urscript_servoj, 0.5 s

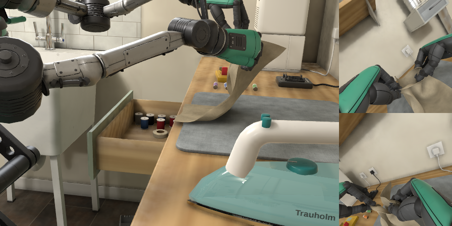R joints 67 8 -57 70 -127 28 -109, 650 172 349, 4 93 -38, 100 -1 7, 0, tips 18 38 125, 22 52 126, 3 52 125, -12 47 122, -27 49 109. L joints 62 59 -42 103 54 -49 24, 639 245 369, 43 -12 -89, -86 24 -45, 0, tips 14 -41 125, 23 -50 126, 4 -49 126, -12 -47 122, -28 -49 109. Torso joints 245. Camera 607 -720 471, -13 94 -31, 99 15 3
servoj([1.1764, 0.1464, -0.9881, 1.2280, -2.2097, 0.4932, -1.8941]) # right
rq_move(255) # right
set_thumb([0.018, 0.038, 0.125]) # right
set_index([0.022, 0.052, 0.126]) # right
set_middle([0.003, 0.052, 0.125]) # right
set_ring([-0.012, 0.047, 0.122]) # right
set_little([-0.027, 0.049, 0.109]) # right
servoj([1.0743, 1.0260, -0.7354, 1.7979, 0.9341, -0.8581, 0.4106]) # left
rq_move(255) # left
set_thumb([0.014, -0.041, 0.125]) # left
set_index([0.023, -0.050, 0.126]) # left
set_middle([0.004, -0.049, 0.126]) # left
set_ring([-0.012, -0.047, 0.122]) # left
set_little([-0.028, -0.049, 0.109]) # left
set_torso([0.245])

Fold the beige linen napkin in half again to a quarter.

servoj([1.1802, 0.1501, -0.9884, 1.2322, -2.2050, 0.4967, -1.8960]) # right
set_thumb([0.017, 0.060, 0.116]) # right
set_index([0.019, 0.037, 0.121]) # right
set_middle([0.004, 0.046, 0.122]) # right
set_ring([-0.012, 0.047, 0.121]) # right
servoj([1.0946, 1.0186, -0.7366, 1.7843, 0.9568, -0.8769, 0.3806]) # left
set_thumb([0.017, -0.066, 0.116]) # left
set_index([0.020, -0.036, 0.120]) # left
set_middle([0.005, -0.041, 0.122]) # left
